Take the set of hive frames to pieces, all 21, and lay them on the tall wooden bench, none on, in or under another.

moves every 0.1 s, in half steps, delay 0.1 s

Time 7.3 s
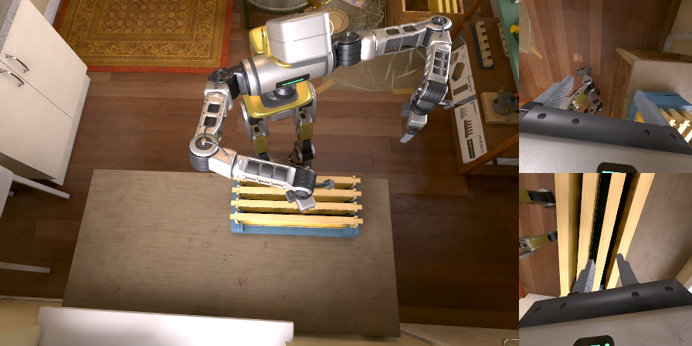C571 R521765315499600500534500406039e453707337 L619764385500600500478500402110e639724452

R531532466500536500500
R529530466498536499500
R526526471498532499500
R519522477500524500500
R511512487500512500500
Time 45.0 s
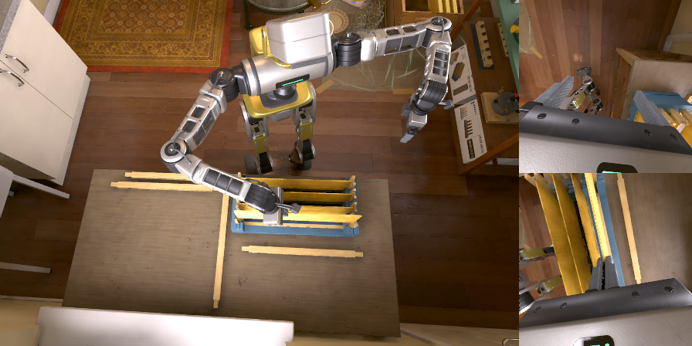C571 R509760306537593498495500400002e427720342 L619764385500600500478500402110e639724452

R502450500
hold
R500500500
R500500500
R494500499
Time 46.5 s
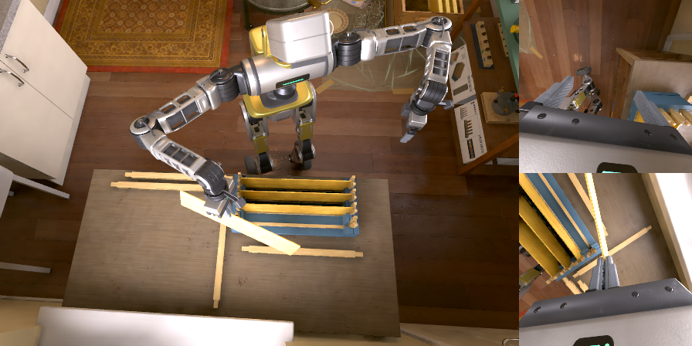C571 R461751302510595470462475411002e403719361 L619764385500600500478500403110e639724452

R389522493487526515500
R389528493487524515500
R390530495487522515500
R392532497487524515500
R396538496487524513500
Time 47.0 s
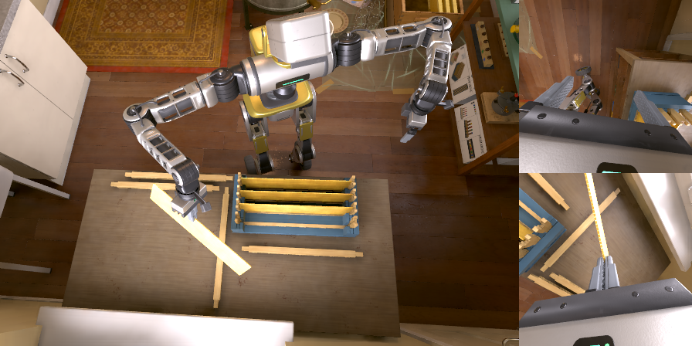C571 R430758301488590459447459426002e393725376 L619764385500600500478500403110e639724452

R398544493487522513500
R398546495487522515500
R401544497487522515500
R400544495487522513500e491512531
R398544495489524513500e494512526 Le500498500
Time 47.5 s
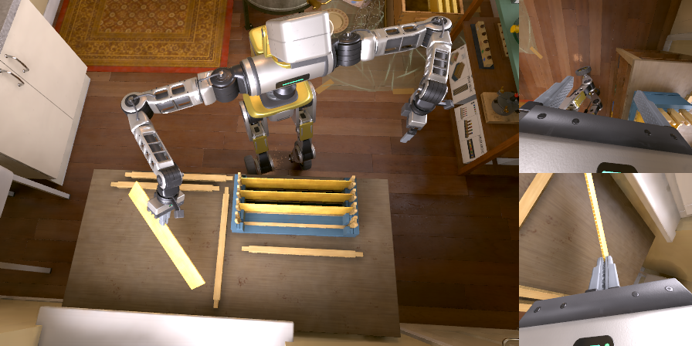C571 R402770299466581453440443444002e388728389 L619764385500600500478500403110e639724452

R396544496489524513500
R398540493487522513500
R397544500487522515500
R400542501487522513500
R399542499487522513500
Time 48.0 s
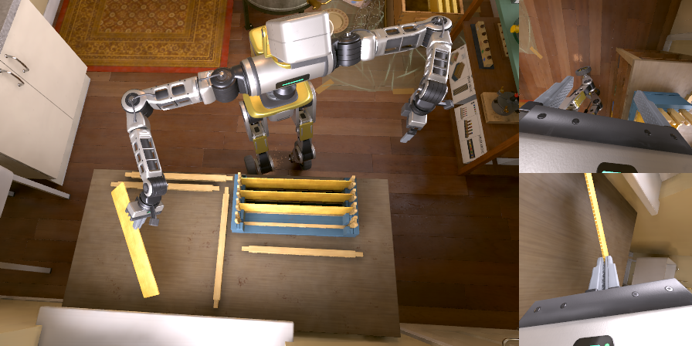C571 R373782298446570454438429465002e387730393 L619764385500600500478500403110e639724452

R401544497487522513500
R403544498487524513500
R405546500489524513500
R403546498489522515500
R403546498487522515500
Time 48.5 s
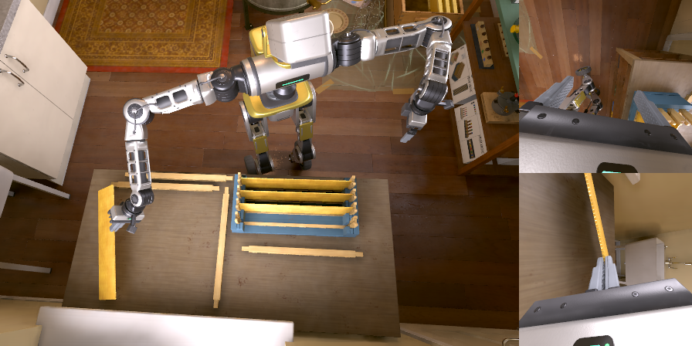C571 R345795298428557460443419487002e388730386 L619764385500600500478500403110e639724452

R413544498489522513500e534520428
R428542499490518511500e542526426
R458538496491510506500e536532444
R485538497
R498528499
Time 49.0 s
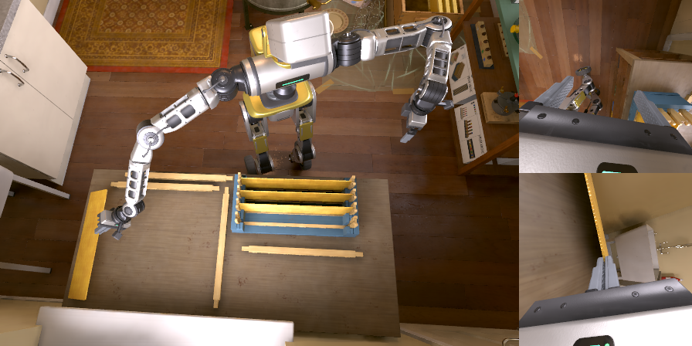C571 R326807298418547467450414502002e397737368 L619764384500600500478500403110e639723452

R502514500500502500540
R502506500500502500540
R502500500500500500540
R502500500500500500530
hold
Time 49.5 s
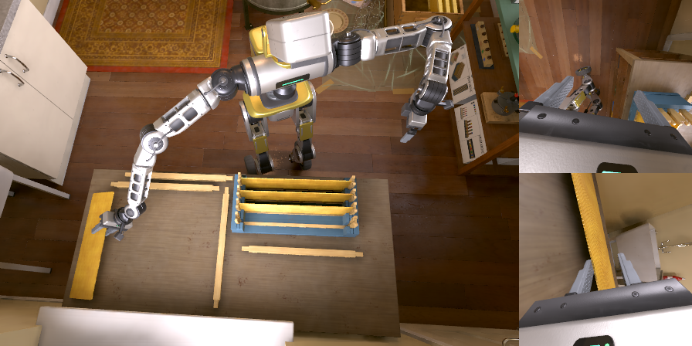C571 R326810298418547467450414503058e400740366 L619764385500600500478500402110e639723452

hold
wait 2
R510510498
R520516497
R530498497
R539470499500498500500
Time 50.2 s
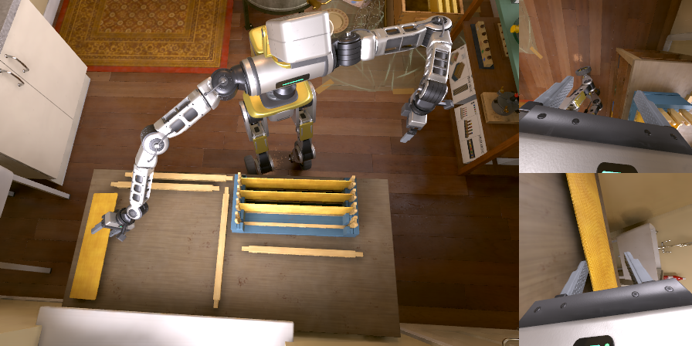C571 R328812298418547467450414503065e400741365 L619764385500600500478500403110e639723452

R551444500503494497500
R566432499507490494500
R582436497510484489500
R594446496511478487460
R600452499513476485460
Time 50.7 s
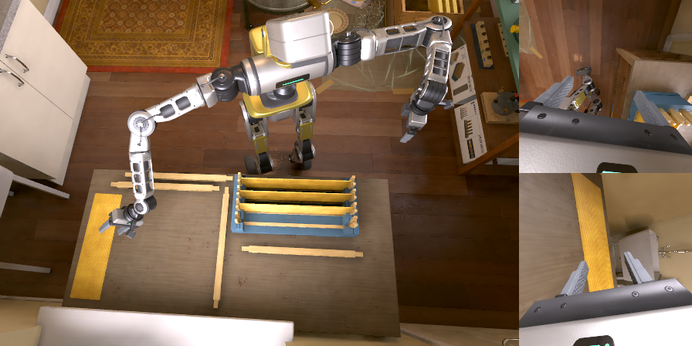C571 R345798297423552464446416495065e391731378 L619764385500600500478500403110e639723452

R603454500513474485465
R603456500513474485500
R601456503515476484500
R599456501515476484500
R599454501515476484500
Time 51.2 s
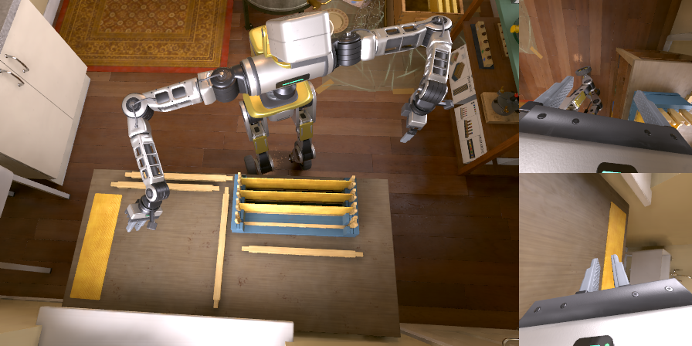C571 R373785298441567455439426472022e387730390 L619764385500600500478500403110e639723452

R601450503515476486500
R602448505513474485500
R602450505513474485500
R602450505515476484500
R603452500515476484500
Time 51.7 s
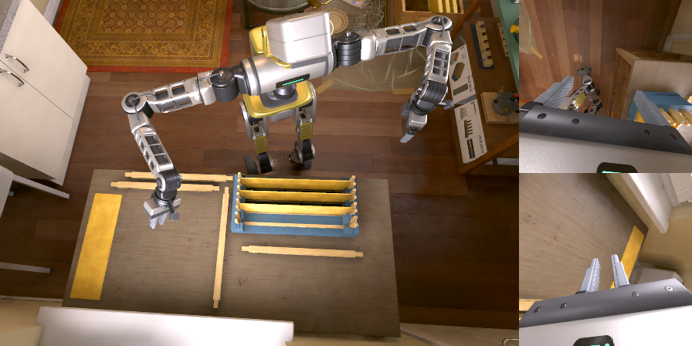C571 R400771299462579452439440449022e387729389 L619764385500600500478500403110e639723452

R605454500515474484500
R605456502515474484500
R606458506515476486500
R609466507516476488500e529474448
R609476509516476490500e532468445
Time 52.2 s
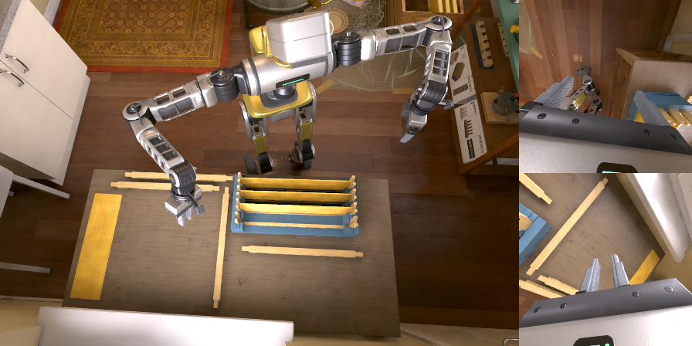C571 R429758300484589457446456428022e392726377 L619764385500600500478500403110e639723452

R608488513515478492500
R609504519515480494500
R610516521518480496500
R607524520516480498500
R604530521514482499500e555484446
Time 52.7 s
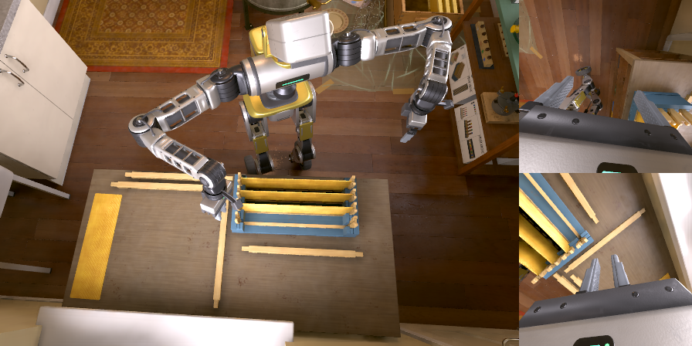C571 R459757304498595470461471413022e403719361 L619764385500600500478500403110e639723452

R602532521515482501500
R600534522515482503500
R602538523515482501500
R600536523515484501500
R598534522515484503500
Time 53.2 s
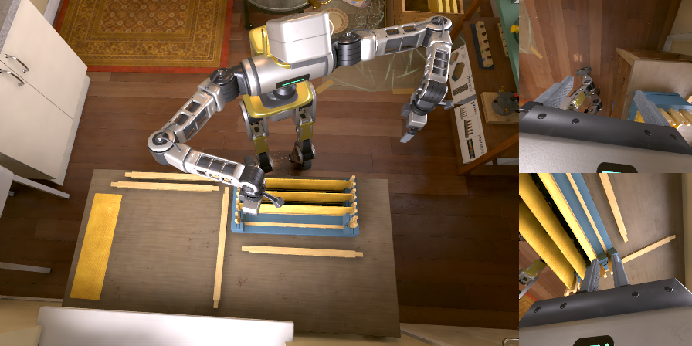C571 R488766310500599484477484404022e421717346 L619764385500600500478500403110e639724452

R597534520515482503500
R597534518515482501500e585504469
R585530519512486499500e579506477
R566522517510490500500
R536512512506494501500
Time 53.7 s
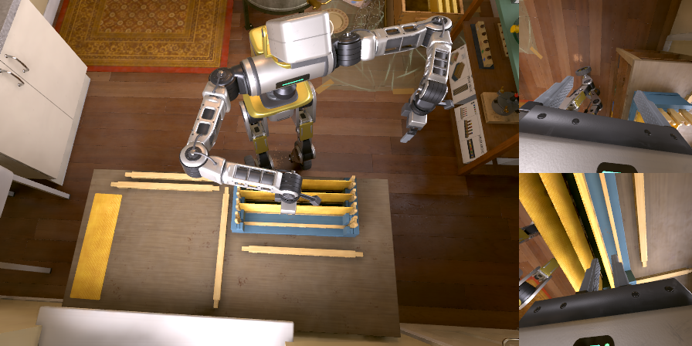C571 R514775316500600498492498400022e444718336 L619764385500600500478500403110e639723452

R511504504
R500500500
hold
hold
hold
R500524502
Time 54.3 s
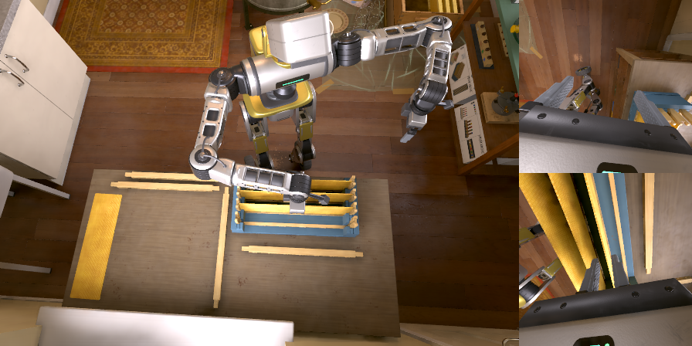C571 R518777317500600500495500400022e449720335 L619764385500600500478500403110e639723452

R500546502
R500550502
R500542502
R500528500
R500516500
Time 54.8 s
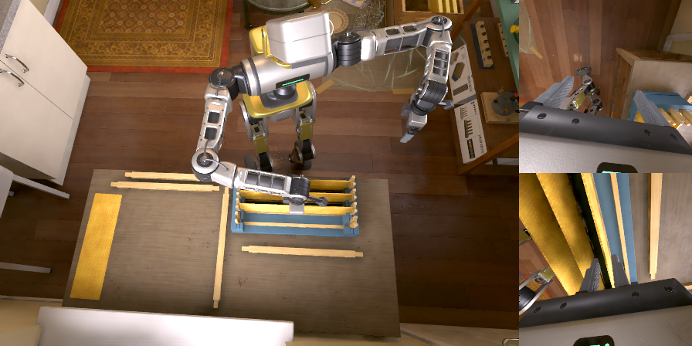C571 R519786318500600500495500400022e449724335 L619764385500600500478500402110e639723452

hold
hold
R500500500500500500478
hold
hold
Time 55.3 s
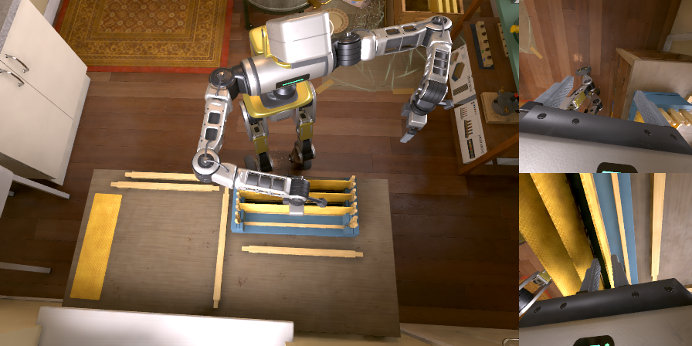C571 R519789318499600500495500400007e449725335 L619764385500600500478500402110e639723452

hold
R500496500
R502472500
R502442500
R500416500
R500402500
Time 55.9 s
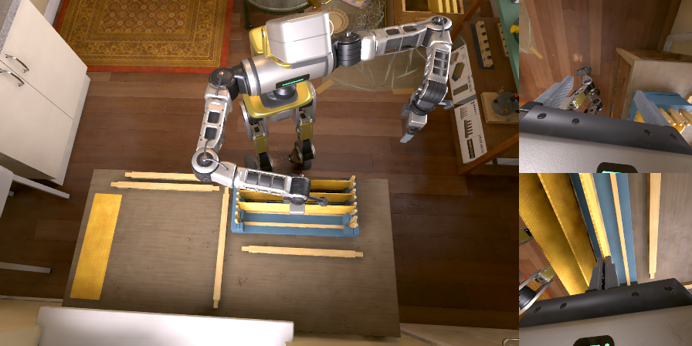C571 R519782318499600500495500400002e449722335 L619764385500600500478500403110e639723452

R500398502
R500400502
R500404500
R500416498
R500450500
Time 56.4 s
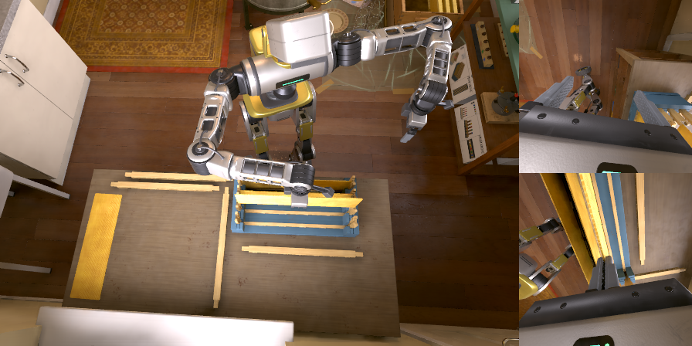C571 R519755318500600500495500400002e450711337 L619764385500600500478500403110e639723452

hold
R500500498
R500500498
R497500497498502500500
R475500483493510506500
